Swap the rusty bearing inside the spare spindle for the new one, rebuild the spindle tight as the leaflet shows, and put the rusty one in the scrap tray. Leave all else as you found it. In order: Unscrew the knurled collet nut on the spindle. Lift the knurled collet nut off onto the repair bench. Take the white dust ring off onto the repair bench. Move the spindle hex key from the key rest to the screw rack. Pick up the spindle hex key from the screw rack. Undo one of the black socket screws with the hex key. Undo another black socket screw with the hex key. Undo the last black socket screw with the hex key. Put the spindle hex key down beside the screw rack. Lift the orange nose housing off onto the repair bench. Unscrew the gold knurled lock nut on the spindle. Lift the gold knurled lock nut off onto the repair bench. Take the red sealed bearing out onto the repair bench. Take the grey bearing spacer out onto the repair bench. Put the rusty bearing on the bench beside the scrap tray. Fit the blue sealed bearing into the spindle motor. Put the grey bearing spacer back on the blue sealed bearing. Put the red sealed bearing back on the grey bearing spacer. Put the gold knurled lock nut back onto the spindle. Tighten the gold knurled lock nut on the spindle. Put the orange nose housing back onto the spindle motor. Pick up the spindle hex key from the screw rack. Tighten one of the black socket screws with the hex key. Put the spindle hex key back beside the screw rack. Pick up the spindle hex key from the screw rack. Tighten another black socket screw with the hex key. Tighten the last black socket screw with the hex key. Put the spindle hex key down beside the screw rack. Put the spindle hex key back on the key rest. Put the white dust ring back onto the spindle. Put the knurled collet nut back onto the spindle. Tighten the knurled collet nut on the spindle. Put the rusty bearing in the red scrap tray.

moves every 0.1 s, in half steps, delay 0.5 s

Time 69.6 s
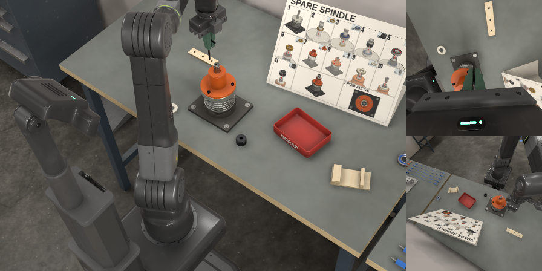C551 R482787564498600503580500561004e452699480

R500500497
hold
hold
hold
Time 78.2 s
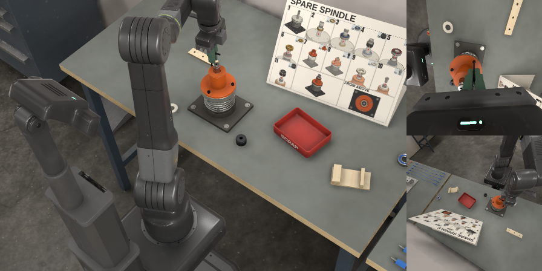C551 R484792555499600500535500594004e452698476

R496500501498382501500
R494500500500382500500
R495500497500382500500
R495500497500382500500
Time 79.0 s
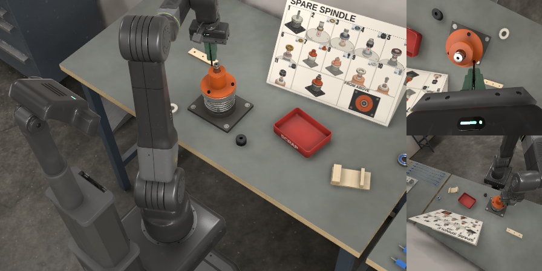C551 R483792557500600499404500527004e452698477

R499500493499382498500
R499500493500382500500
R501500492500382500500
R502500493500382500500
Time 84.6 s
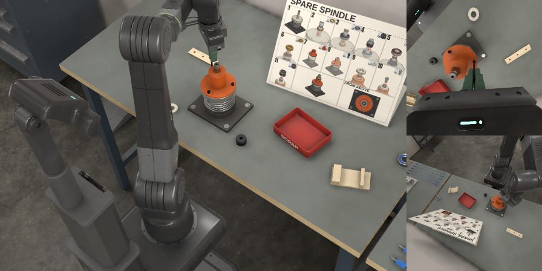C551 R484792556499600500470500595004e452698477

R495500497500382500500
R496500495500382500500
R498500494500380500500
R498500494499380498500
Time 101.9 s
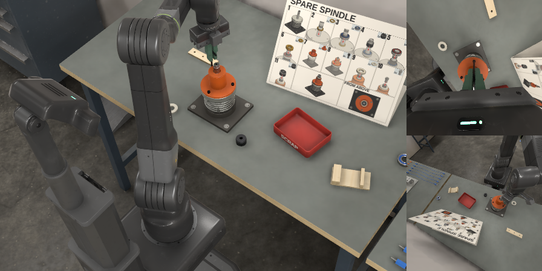C551 R483790554500600501586500551004e451697474

R500500503500380500500
R497500503498380501500
R497500503498382501500
R496500501500382500500
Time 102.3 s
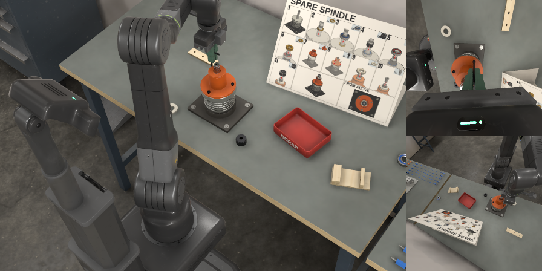C551 R484791555499600501555500584004e452697475

R494500500501382502500
R494500500498382501500
R494500500498382501500
R495500497498380501500
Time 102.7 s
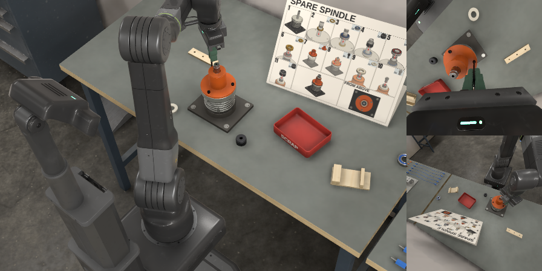C551 R484791556499600500460500591004e452698476

R495500494500380500500
R495500494500382500500
R496500493500382500500
R496500493497382500500
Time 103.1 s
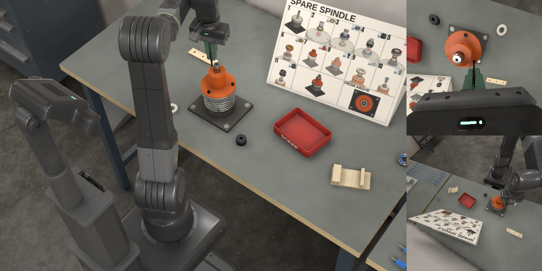C551 R483791557500600500407500538004e452698477

R499500493497382500500
R499500493499382498500
R501500492500382500500
R502500493500380500500
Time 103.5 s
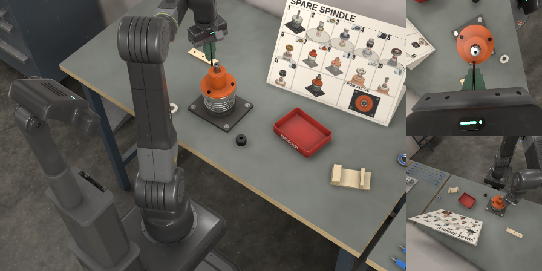C551 R482791556501600500418500443004e451698476

R502500493500380500500
R503500495500382500500
R503500495500390500500
R502500496500430500500
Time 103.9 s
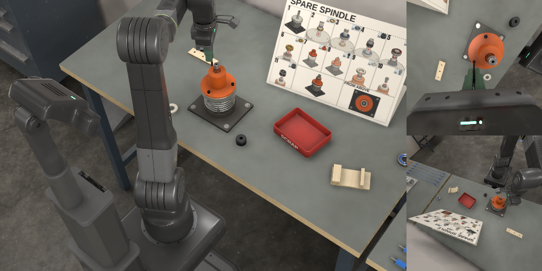C551 R481791556501600500492500400004e451697475

hold
R502500499500496500500
hold
hold
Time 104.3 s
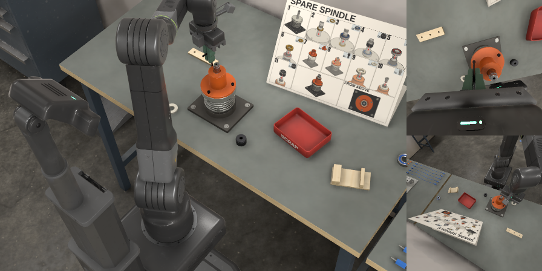C551 R482791554501600501572500431004e451697474

R499492498
R499486498500508500500
R499488498500542500500
R497496500500578500500
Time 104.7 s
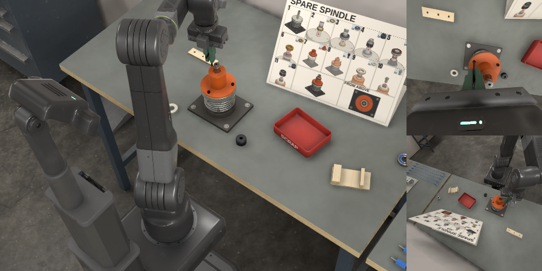C551 R482791554501600501590500456004e451697474

R497498503500594500500
R497498503500598500500
R498498501500598500500
R500498503500592500500
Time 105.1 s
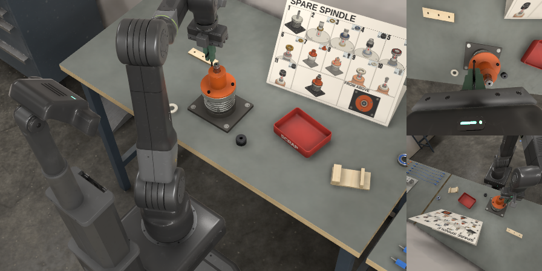C551 R482790554500600501590500456004e451697473

R501500502500558500500
R500500500
R500498497500504500500
hold
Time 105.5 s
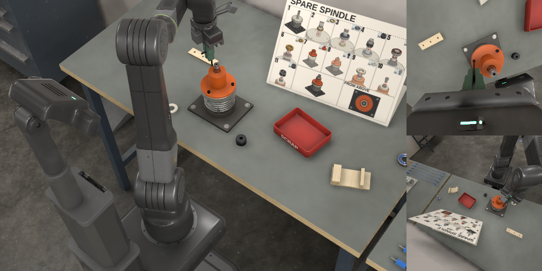C551 R481789555501600500544500410004e451697474

hold
R499508498
R499514498500494500500
R500510497500472500500
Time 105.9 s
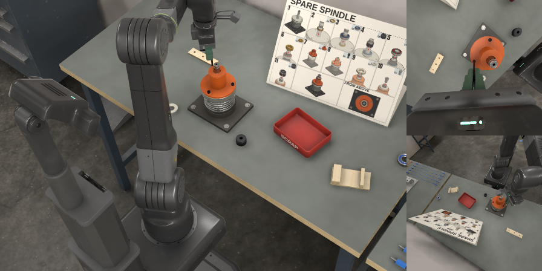C551 R481789555501600500501500400004e451697475

R500502494500450500500
R500500494500440500500
R500500494500442500500
R500500497500462500500
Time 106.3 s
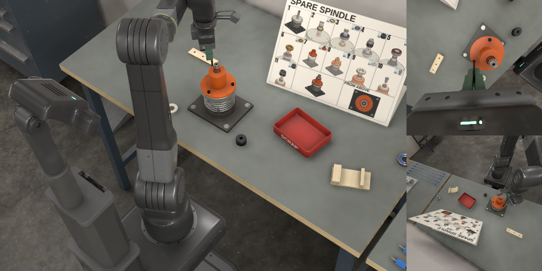C551 R481789555501600500501500400004e451697475

hold
hold
hold
R497486497500518500500
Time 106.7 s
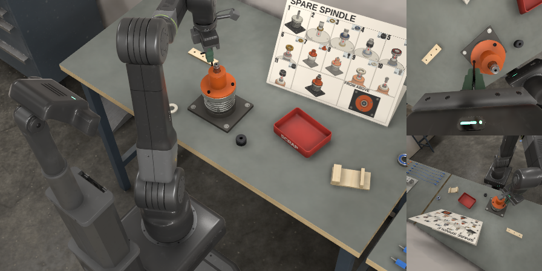C551 R481791555501600500531500405004e451697475

R496472495500542500500
R491468492500568500500
R485476492500588500500
R482484491500598500500
